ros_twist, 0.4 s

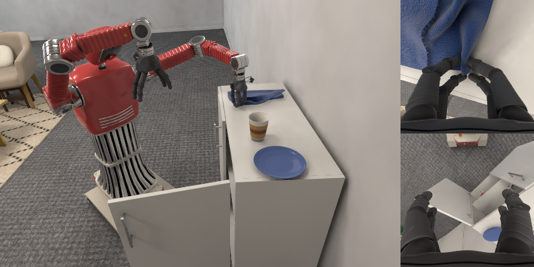R 544 -7 1069, 0 0 -100, 0 100 0, 126, tips 18 -74 147, 18 74 147, -18 74 147, -18 -74 147. L 579 506 816, 0 1 -100, 92 -38 0, 5, tips 18 4 148, 18 -16 147, -18 -8 147, -18 11 147. Camera 1391 -543 1494, -62 57 -55, 70 71 -6

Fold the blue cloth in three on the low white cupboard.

right_twist: {linear: {x: 0.000, y: 0.000, z: 0.000}, angular: {x: 0.00, y: 0.00, z: 0.00}}
right_gripper: {position: 0.126}
right_thumb: {thumb_x: 0.000, thumb_y: 0.000, thumb_z: 0.000}
right_index: {index_x: 0.000, index_y: 0.000, index_z: 0.000}
right_middle: {middle_x: 0.000, middle_y: 0.000, middle_z: 0.000}
right_ring: {ring_x: 0.000, ring_y: 0.000, ring_z: 0.000}
left_twist: {linear: {x: -0.036, y: 0.021, z: 0.089}, angular: {x: -0.09, y: -0.19, z: -0.31}}
left_gripper: {position: 0.000}
left_thumb: {thumb_x: 0.000, thumb_y: 0.000, thumb_z: 0.000}
left_index: {index_x: 0.000, index_y: -0.002, index_z: -0.001}
left_middle: {middle_x: 0.000, middle_y: 0.013, middle_z: 0.000}
left_ring: {ring_x: 0.000, ring_y: -0.014, ring_z: -0.001}
